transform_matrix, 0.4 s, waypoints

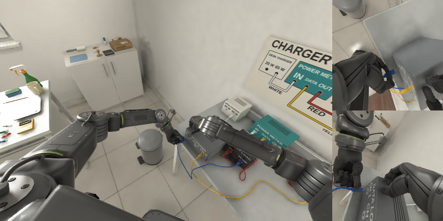R 535 10 108, 9 4 -100, 89 44 10, 14, tips 13 27 104, 20 53 105, 5 53 105, -8 34 55, -18 33 50. L 489 40 37, -30 -94 -19, -14 -15 98, 2, tips 15 -28 90, 15 -47 92, 6 -38 53, -8 -36 47, -18 -35 43. Base. Head 18 47. Camera 126 24 660, 65 21 -73, 30 -95 0
right matrix: -0.439 0.894 0.087 0.535 0.899 0.437 0.043 0.010 0.001 0.097 -0.995 0.108; gripper: 0.014; thumb: 0.013 0.027 0.104; index: 0.020 0.053 0.105; middle: 0.005 0.053 0.105; ring: -0.008 0.034 0.055; little: -0.018 0.033 0.050
left matrix: 0.945 -0.139 -0.296 0.489 -0.316 -0.151 -0.937 0.040 0.086 0.979 -0.186 0.037; gripper: 0.002; thumb: 0.015 -0.028 0.090; index: 0.015 -0.047 0.092; middle: 0.006 -0.038 0.053; ring: -0.008 -0.036 0.047; little: -0.018 -0.035 0.043
base: 0.000 0.000 0.000
head: 0.310 0.821

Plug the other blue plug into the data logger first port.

right matrix: -0.437 0.895 0.090 0.536 0.899 0.435 0.041 0.009 -0.002 0.098 -0.995 0.098; gripper: 0.022; thumb: 0.014 0.019 0.106; ring: -0.008 0.034 0.056; little: -0.017 0.033 0.050
left matrix: 0.939 -0.149 -0.311 0.494 -0.332 -0.150 -0.931 0.037 0.092 0.977 -0.191 0.037; gripper: 0.001; thumb: 0.016 -0.033 0.088; index: 0.017 -0.041 0.089; little: -0.018 -0.034 0.043
